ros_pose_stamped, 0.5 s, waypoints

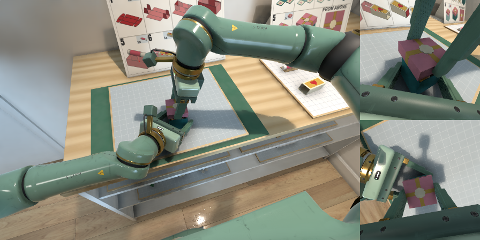R 460 -110 85, 3 20 -98, 99 -16 0, 58. L 459 -114 26, 62 -68 -38, -74 -67 0, 74. Base. Camera 155 -22 463, 55 -18 -82, -31 -95 0
right_pose: {position: {x: 0.4604, y: -0.1105, z: 0.0847}, orientation: {x: -0.757, y: -0.645, z: -0.077, w: 0.067}}
right_gripper: {position: 0.0580}
left_pose: {position: {x: 0.4592, y: -0.1140, z: 0.0259}, orientation: {x: 0.759, y: -0.335, z: 0.511, w: 0.225}}
left_gripper: {position: 0.0743}
base: {forward: 0.0000, left: 0.0000, turn_left: 0.000}

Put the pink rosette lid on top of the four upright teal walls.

right_pose: {position: {x: 0.4545, y: -0.1114, z: 0.0821}, orientation: {x: -0.751, y: -0.651, z: -0.104, w: 0.034}}
right_gripper: {position: 0.0531}
left_pose: {position: {x: 0.4592, y: -0.1139, z: 0.0259}, orientation: {x: 0.759, y: -0.335, z: 0.511, w: 0.226}}
left_gripper: {position: 0.0700}
